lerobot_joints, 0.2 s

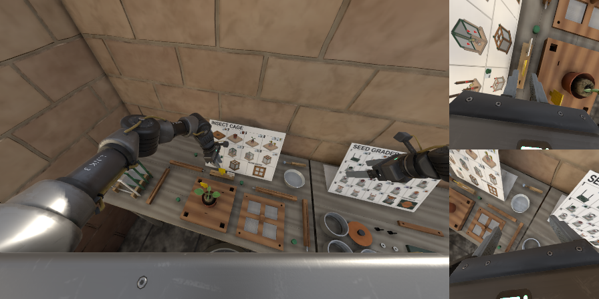R joints 12 104 -34 124 -35 -2 93, 406 -494 358, 45 21 -87, 42 -91 0, 100. L joints 73 3 -110 50 -53 17 36, 572 31 130, -11 -32 -94, -96 27 3, 24. Torso joints 939. Base. Head 0 52. Camera 125 0 828, 62 0 -79, 0 -100 0
{"right_j1.pos": 11.9, "right_j2.pos": 104.2, "right_j3.pos": -33.5, "right_j4.pos": 124.5, "right_j5.pos": -34.9, "right_j6.pos": -1.8, "right_j7.pos": 93.3, "right_grip.pos": 91, "left_j1.pos": 73.2, "left_j2.pos": 2.6, "left_j3.pos": -109.7, "left_j4.pos": 49.7, "left_j5.pos": -53.5, "left_j6.pos": 16.9, "left_j7.pos": 36.4, "left_grip.pos": 22, "t1.pos": 939.3, "forward.pos": 0.0, "left.pos": 0.0, "turn_left.pos": 0.0, "pan.pos": 0.0, "tilt.pos": 51.9}

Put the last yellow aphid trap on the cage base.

{"right_j1.pos": 11.9, "right_j2.pos": 104.2, "right_j3.pos": -33.5, "right_j4.pos": 124.5, "right_j5.pos": -34.9, "right_j6.pos": -1.7, "right_j7.pos": 93.3, "right_grip.pos": 91, "left_j1.pos": 70.4, "left_j2.pos": -0.8, "left_j3.pos": -111.7, "left_j4.pos": 42.8, "left_j5.pos": -51.8, "left_j6.pos": 18.9, "left_j7.pos": 34.6, "left_grip.pos": 22, "t1.pos": 939.2, "forward.pos": 0.0, "left.pos": 0.0, "turn_left.pos": 0.0, "pan.pos": 0.0, "tilt.pos": 51.9}
